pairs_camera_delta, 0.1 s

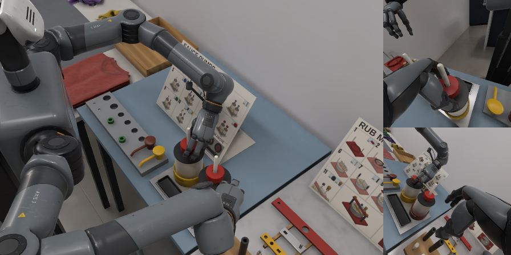R 76 200 935, 3 45 89, 41 -82 40, 73, tips 16 2 123, 28 91 125, 6 91 124, -13 40 66. L -6 56 1207, -37 61 70, 7 -74 67, 71, tips 16 -3 123, 28 -90 125, 6 -90 125, -13 -40 67. Base. Camera 1967, 0 -68 -74

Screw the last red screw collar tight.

R: position x=+0 y=-1 z=+0 grip=-1 thumb thumb_x=+0 thumb_y=+0 thumb_z=+0 index index_x=+1 index_y=+0 index_z=+0 middle middle_x=+0 middle_y=+0 middle_z=+0 ring ring_x=+0 ring_y=+0 ring_z=+0 | L: position x=-1 y=-1 z=+0 rotation rx=+0.0 ry=-5.8 rz=-6.3 grip=-1 thumb thumb_x=+0 thumb_y=+0 thumb_z=+0 index index_x=+0 index_y=+0 index_z=+0 middle middle_x=+0 middle_y=+0 middle_z=+0 ring ring_x=+0 ring_y=+0 ring_z=+0 | base forward=+0 left=+0 turn_left=+0.0
